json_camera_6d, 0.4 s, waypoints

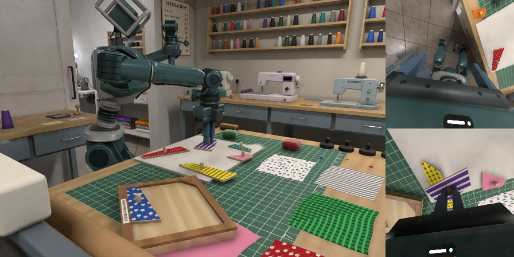R 54 39 915, -1 96 30, 69 -21 70, 13. L -109 -304 1377, 1 97 24, 18 23 -96, 110. Base. Camera 1201, -1 -97 -24
{"right": {"position": [0.054, 0.039, 0.915], "rotation": [-0.726, -0.208, 0.655, 0.687, -0.210, 0.695], "gripper": 0.013}, "left": {"position": [-0.109, -0.304, 1.377], "rotation": [0.984, -0.047, 0.171, 0.177, 0.231, -0.957], "gripper": 0.110}, "base": [0.000, 0.000, 0.000]}

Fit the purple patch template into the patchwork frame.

{"right": {"position": [-0.022, 0.067, 0.804], "rotation": [-0.347, -0.302, 0.888, 0.938, -0.097, 0.334], "gripper": 0.000}, "left": {"position": [-0.109, -0.304, 1.377], "rotation": [0.984, -0.048, 0.170, 0.177, 0.231, -0.957], "gripper": 0.110}, "base": [0.000, 0.000, 0.000]}
